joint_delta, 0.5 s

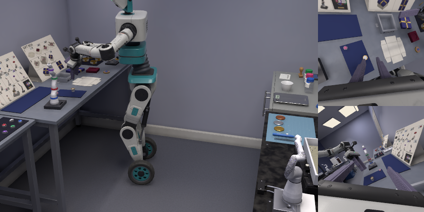R joints 24 27 -32 94 -69 52 -39, 483 23 199, 17 98 -7, 81 -18 -56, 128. L joints 55 74 -65 117 -89 61 19, 427 237 129, 20 -44 -88, -36 -87 35, 40. Torso joints 384. Base. Camera -262 2906 1041, 3 -92 -39, -100 -4 0

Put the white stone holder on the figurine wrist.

R500500500499501501499500 L566327439416375706509500 B500500500
